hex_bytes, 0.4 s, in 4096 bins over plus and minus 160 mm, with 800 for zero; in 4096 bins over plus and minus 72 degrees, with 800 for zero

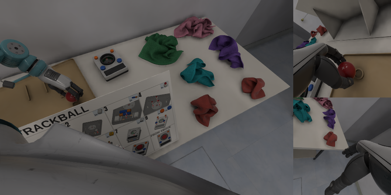R 499 380 105, 0 100 0, 34 0 94, 96, tips 15 -12 123, 21 106 124, 4 106 125. L -318 500 299, 1 100 -1, -98 1 18, 45, tips 15 -16 124, 24 -76 125, 6 -76 125. Base. Head 20 60. Camera 569, 0 87 50, 100 0 0

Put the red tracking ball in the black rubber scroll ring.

8008008008008008000008008008008008008008008008003F16D47197FB7F14B4AF3800800800800800800800800800800800800800800
